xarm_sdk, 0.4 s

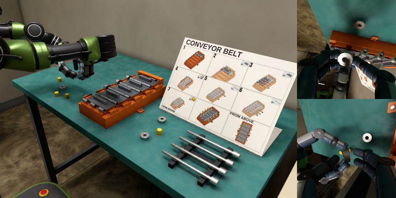R 354 -81 977, 2 57 -82, 2 -82 -57, 27, tips 0 -23 146, 12 22 147, -12 22 147. L 354 -58 963, -4 -77 -64, 99 4 -12, 23, tips 0 20 144, 12 -21 146, -12 -21 146. Base. Camera -155 -908 1379, 65 58 -50, 66 -75 0
right.set_servo_cartesian([353.5, -80.6, 976.5, -145.4, -1.8, 0.0])
right.set_gripper_position(185)
right.move_thumb(0.0, -22.8, 145.7)
right.move_index(11.5, 21.6, 146.5)
right.move_middle(-11.5, 21.8, 146.7)
left.set_servo_cartesian([353.6, -58.4, 963.2, -169.8, 49.5, 100.2])
left.set_gripper_position(157)
left.move_thumb(0.0, 19.8, 144.1)
left.move_index(11.5, -20.7, 146.3)
left.move_middle(-11.5, -20.5, 146.0)
base.move(0.0, 0.0, 0.0)

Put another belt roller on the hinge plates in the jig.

right.set_servo_cartesian([351.4, -76.1, 970.6, -145.4, -1.8, 0.0])
right.set_gripper_position(150)
right.move_thumb(0.0, -17.8, 145.7)
right.move_index(11.5, 17.6, 146.5)
right.move_middle(-11.5, 17.8, 146.7)
left.set_servo_cartesian([353.7, -58.3, 963.3, -169.8, 49.5, 100.2])
left.set_gripper_position(58)
left.move_thumb(0.0, 8.1, 140.1)
left.move_index(11.5, -11.6, 143.7)
left.move_middle(-11.5, -10.5, 142.6)
base.move(-0.1, 0.1, 0.0)
